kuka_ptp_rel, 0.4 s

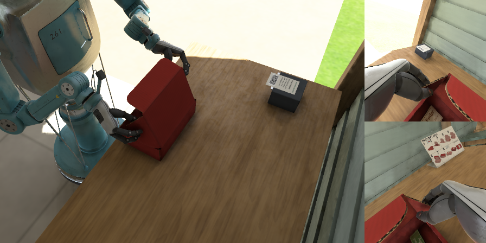R joints 9 12 -21 130 -16 -77 108, 503 -169 949, 68 51 -53, 49 -85 -19, 18, tips 16 36 125, 21 66 126, 4 73 126. L joints 30 25 -47 122 -9 -80 130, 524 89 948, 59 -61 -52, -62 -76 19, 7, tips 15 -40 124, 21 -59 125, 4 -65 125. Torso joints 313. Base. Camera 854 -567 1689, -26 52 -81, 90 43 0

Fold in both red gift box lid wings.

R: GRIP(10.1)
R: SET_thumb({thumb_x -0.3, thumb_y 5.1, thumb_z -0.9})
R: SET_index({index_x 0.0, index_y -2.1, index_z -0.9})
R: SET_middle({middle_x 0.0, middle_y -0.9, middle_z -0.5})
L: GRIP(0.0)
L: SET_thumb({thumb_x 1.1, thumb_y -7.6, thumb_z -3.5})
L: SET_index({index_x 0.1, index_y 5.9, index_z -1.8})
L: SET_middle({middle_x 0.0, middle_y 2.8, middle_z -1.0})
